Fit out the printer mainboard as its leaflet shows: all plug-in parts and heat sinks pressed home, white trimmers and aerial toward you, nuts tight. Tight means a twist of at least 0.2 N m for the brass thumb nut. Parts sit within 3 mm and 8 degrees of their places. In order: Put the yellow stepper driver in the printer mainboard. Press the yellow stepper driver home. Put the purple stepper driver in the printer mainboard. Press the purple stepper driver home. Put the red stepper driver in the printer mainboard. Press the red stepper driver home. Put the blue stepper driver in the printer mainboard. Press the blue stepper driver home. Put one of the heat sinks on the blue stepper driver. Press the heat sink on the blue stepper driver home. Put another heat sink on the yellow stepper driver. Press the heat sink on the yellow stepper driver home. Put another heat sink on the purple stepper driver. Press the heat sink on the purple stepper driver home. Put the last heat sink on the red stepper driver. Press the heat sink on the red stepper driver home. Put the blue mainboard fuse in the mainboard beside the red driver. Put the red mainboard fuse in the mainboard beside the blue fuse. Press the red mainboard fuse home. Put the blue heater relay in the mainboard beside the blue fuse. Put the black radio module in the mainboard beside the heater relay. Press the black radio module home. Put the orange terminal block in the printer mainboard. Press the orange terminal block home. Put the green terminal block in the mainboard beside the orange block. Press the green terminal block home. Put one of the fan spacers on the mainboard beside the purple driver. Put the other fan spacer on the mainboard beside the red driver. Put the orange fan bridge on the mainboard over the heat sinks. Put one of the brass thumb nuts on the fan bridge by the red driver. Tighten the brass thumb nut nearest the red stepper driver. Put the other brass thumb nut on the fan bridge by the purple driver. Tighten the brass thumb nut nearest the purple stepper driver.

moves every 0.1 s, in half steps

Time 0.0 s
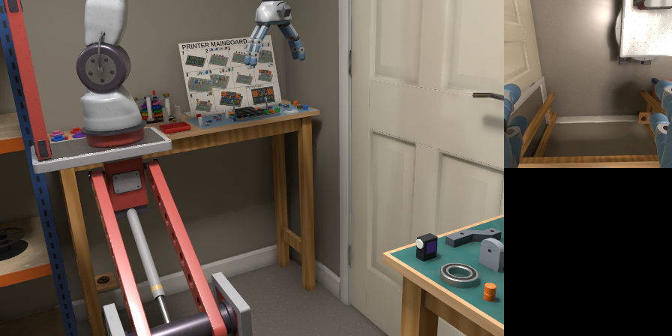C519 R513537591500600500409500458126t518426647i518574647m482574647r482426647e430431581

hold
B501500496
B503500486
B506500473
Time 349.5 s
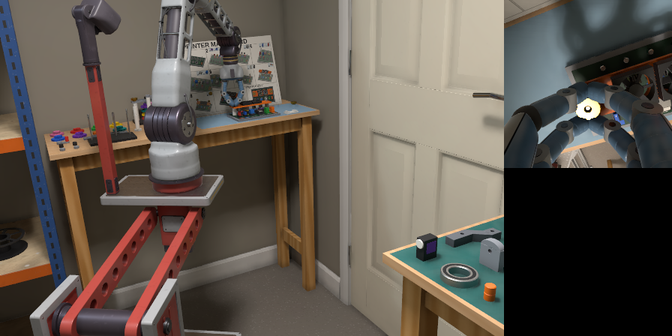C519 R477591728500600500600500502000t519495646i518506646m482506646r482495646e446483651

R500500500500610500500
R500500500502612499500
R500500500502612499500
R500500500500610500500
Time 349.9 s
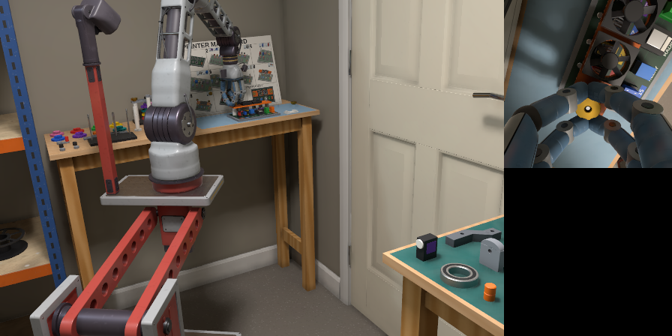C519 R477591728501600500569500428000t519495646i518506646m482506646r482495646e446483650

R501500502500610500500
R501500502500610500500
R500500500501602502500
R500500500500564500500
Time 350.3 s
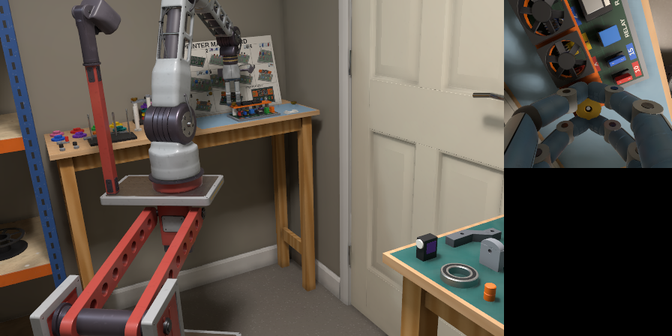C519 R477591728500600500496500400000t519495646i518506646m482506646r482495646e446483651

R500498500500524500500
Rt500508497i500489495m500488495r500511495
R500500500t500507497i500491496m500490496r500509496
hold
R500498500t500503498i500495497m500494497r500505497
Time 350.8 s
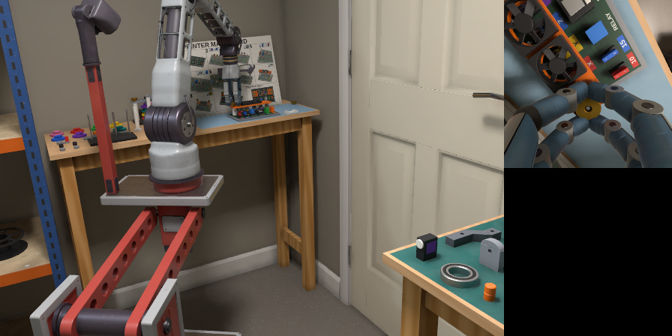C519 R477591728500600500486500401000t519495647i518506646m482506647r482495646e446483651

R500494500500492500500t500496499i500502499m500502499r500497499
R500496500500454500500t500492500i500507500m500507500r500492500
R500498500500414500500i500507500m500507500
R500500500500394500500t500495501i500507501m500506501r500494501
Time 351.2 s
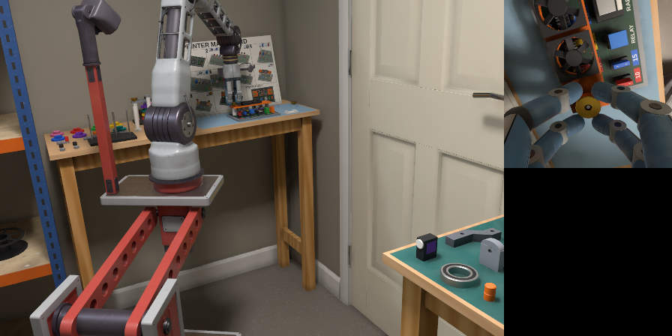C519 R477590728500600500529500404010t519487647i518512646m482512646r482488646e446483650

R500500500500390500500i500503500
R500500500499390498500i500501500
R500500500499390498500
R500500500500390500500
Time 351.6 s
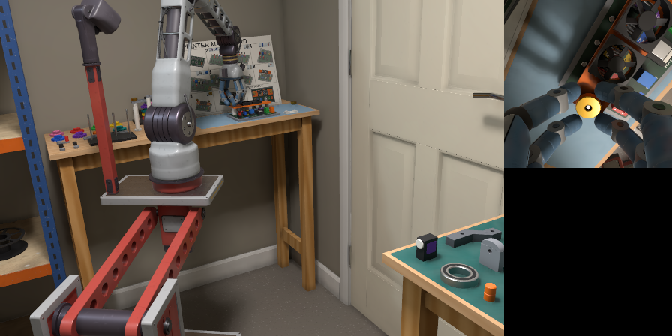C519 R477590728501600499590499456013t519486647i518514646m482514647r482486647e446483650

R500500500500390500500
R500500500500390500500
R500500500500390500500
R500500500500390500500
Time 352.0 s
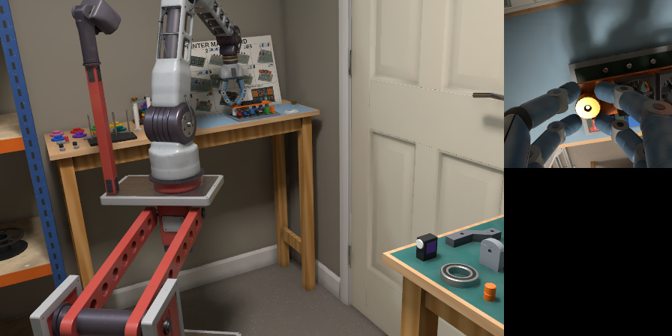C519 R477590728501600500593499536013t519486647i518514646m482514647r482486647e446483650

R500500500500390500500
R500500500500390500500
R500500500499390498500
R500500500499390498500
